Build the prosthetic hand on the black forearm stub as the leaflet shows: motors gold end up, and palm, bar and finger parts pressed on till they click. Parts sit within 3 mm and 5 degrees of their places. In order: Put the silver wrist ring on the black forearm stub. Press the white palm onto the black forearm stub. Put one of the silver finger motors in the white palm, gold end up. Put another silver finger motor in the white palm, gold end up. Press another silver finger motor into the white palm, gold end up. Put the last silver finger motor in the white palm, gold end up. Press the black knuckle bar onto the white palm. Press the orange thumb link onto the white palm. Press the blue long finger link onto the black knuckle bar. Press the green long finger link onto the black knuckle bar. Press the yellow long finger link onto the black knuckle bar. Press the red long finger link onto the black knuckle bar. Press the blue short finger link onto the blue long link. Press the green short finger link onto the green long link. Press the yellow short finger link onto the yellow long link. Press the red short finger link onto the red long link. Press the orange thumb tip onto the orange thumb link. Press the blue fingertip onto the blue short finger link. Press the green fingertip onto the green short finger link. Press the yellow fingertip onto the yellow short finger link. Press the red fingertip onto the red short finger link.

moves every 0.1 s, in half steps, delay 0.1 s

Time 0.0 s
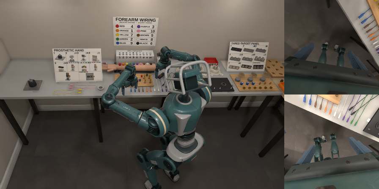C545 R557765576499600500576501565110e620743598 L494786546500600500577500564110e464741478

hold
R500496500 L500496500
R500484500e500484500 L500484500e500484500
R500468500e500466500 L500466500e500466500
R500454500e500454500 L500452500e500454500
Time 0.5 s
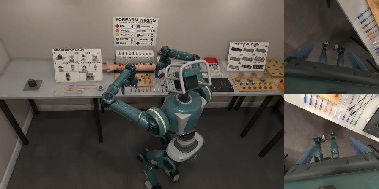C545 R557763576499600500576501565110e620742598 L494783546500600500577500564110e464740478

R500446500e497450500 L500446500e501452501
R500448500e497452500 L500450500e500452500
R500450500e499454499 L500452500e500452500
R500458500e500456500 L500458500e500456500
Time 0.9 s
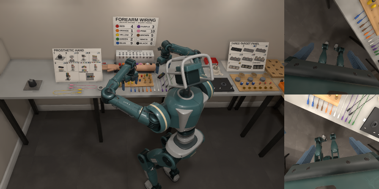C545 R557752576499600500576500565110e619732598 L495772546500600500577500564110e464730478

R500456500e500456500 L500456500e500456500
R500456500e500456500 L500456500e500456500
R500462500e501458501 L500462500e500460500
R500478500e504470501 L500478500e499470499
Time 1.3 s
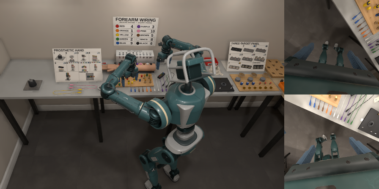C545 R557742576499600500576501565110e619722598 L494762546500600500577500564110e464720478

R500492500
hold
hold
L500496500
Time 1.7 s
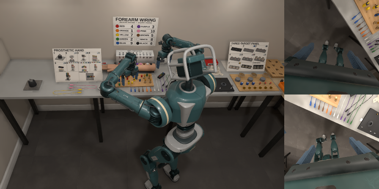C545 R557740576499600500576501565110e620718598 L494761546500600499577500564110e464716478

hold
hold
B501502499
B503504497
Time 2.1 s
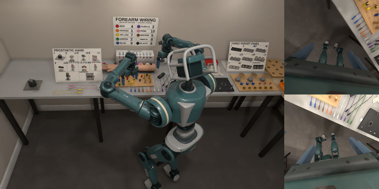C545 R557740576499600500576501565110e620718598 L494761546500600500577500564110e464716478

B505507496
B506509495
B507512493
B509514491
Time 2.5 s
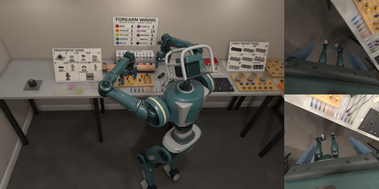C545 R554740576499600500577501564110e618718598 L492761547500600500578500563110e461716479

B511516490
B513518489
B514520487
B515523486
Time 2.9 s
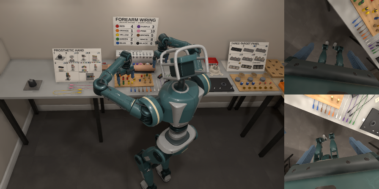C545 R549740576499600500579501561110e613718596 L485760549500600500580500561110e453716482

B516525485
B518527483
B519528482
B520529481
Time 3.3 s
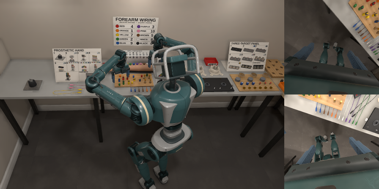C545 R540740576499600500582501557110e606718593 L476760552500600500582500557110e441716487

B522531481
B523533480
B523535479
B524536477
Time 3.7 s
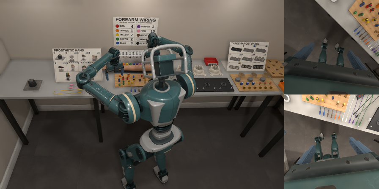C545 R530740577499600500585501552110e597718590 L464761557500600500586500552110e426716494

B525536477
B526537476
B527538476
B527539476
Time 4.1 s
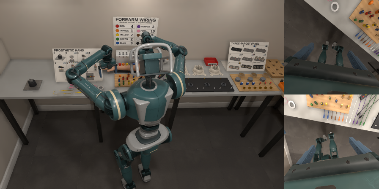C545 R518740579499600500589501546110e586718588 L451760564500600500589500546110e408716503

B527540475
B527541475
B528541475
B528540475
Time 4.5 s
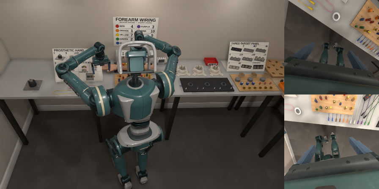C545 R505740582499600500592501540110e574718586 L437760572500600500592500539110e390716515

B528540474
B528540474
B527540475
B527539476
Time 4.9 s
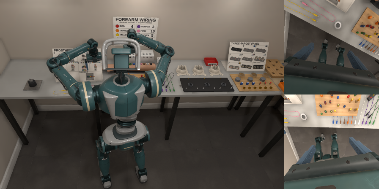C545 R493740586499600500595501532110e561718585 L424760581500600500595500532110e373716528

B527539476
B526538476
B525537477
B524535478
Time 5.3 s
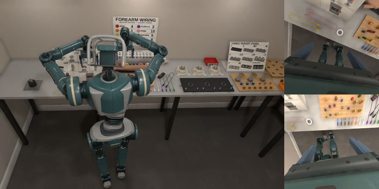C545 R481740591499600500597501526110e549718584 L412761591500600500597500525110e357716541

B524535478
B523534479
B522532480
B521530481
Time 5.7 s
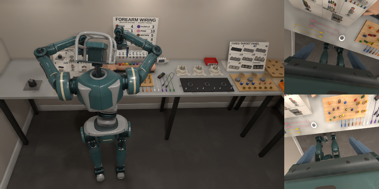C545 R471740596499600500598500519110e538718585 L402761600500600500598500519110e344716555

B520529482
B518527483
B517525484
B516523485
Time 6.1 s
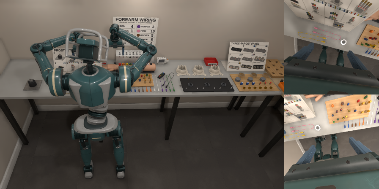C545 R463740601500600500599500514110e529718586 L394761609500600500599500513110e333716566

B514521487
B512519488
B511517490
B510515491
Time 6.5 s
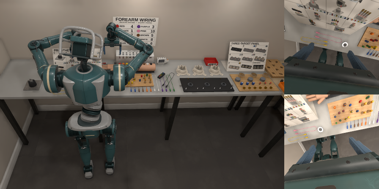C545 R457740604499600500599500510110e523718587 L389761615500600500600500510110e326716575

B508512493
B507510494
B505507495
B503505497
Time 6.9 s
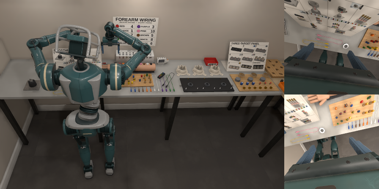C545 R454740606499600500600501508110e519718588 L386760618500600500600500507110e322716581

B502503498
hold
hold
hold
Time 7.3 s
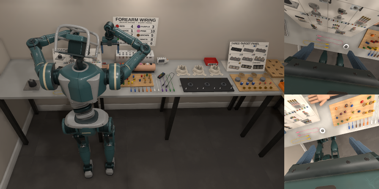C545 R453740607499600500600500508110e518718588 L385761619500600500600500507110e321716582

hold
hold
L500502500500500500470
R500502506499504501500 L504506499500494500500
R501502513497510503500e506492494 L510512496500488500500
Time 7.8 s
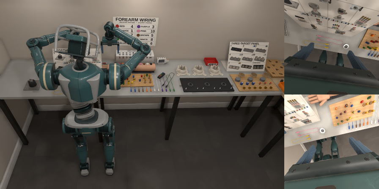C545 R453740607499600500600501508110e518718588 L386761619500600500600500507108e321716582

R501504521496514504500e509484492 L520520492500482500500
R500504528496518507500e509482489 L526528489500476500500
R500504534493524510500e507484490 L528532486500470500500
R503506537493526510500e507486490 L530536485500468500500
